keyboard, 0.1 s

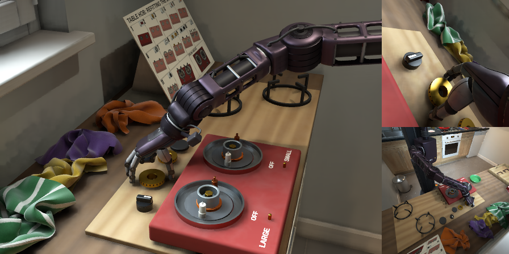R -84 559 775, 0 100 0, -100 0 -6, 73, tips 12 -4 104, 20 82 105, 6 82 106, -8 34 55, -18 32 50. Base. Camera 586, 0 49 87, 100 0 0

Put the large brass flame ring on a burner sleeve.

> x6 thumb 0 5 0 index 0 -5 0 middle 0 -4 0
